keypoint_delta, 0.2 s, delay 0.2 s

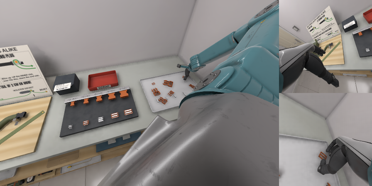R 343 512 563, 0 100 -1, 43 1 90, 19, tips 16 23 106, 17 70 107, 6 43 75. L -451 301 19, 0 100 0, 75 0 -66, 96, tips 15 12 123, 21 -106 124, 4 -106 125. Base. Head -49 52. Camera 527, 0 78 62, 100 0 0

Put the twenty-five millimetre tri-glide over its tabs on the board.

R502502502499500496503500504t500500500i500500500m500500500 L500500500
